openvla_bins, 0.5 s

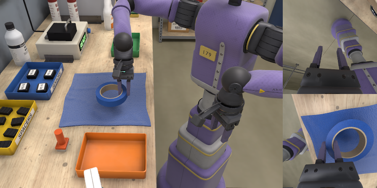R -62 -8 854, -1 92 38, -100 -1 1, 18. L 216 105 657, 0 76 65, -38 -60 70, 39. Camera 631, 0 -76 -65

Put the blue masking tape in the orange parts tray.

129 185 64 129 129 128 0 128 129 127 128 128 128 146
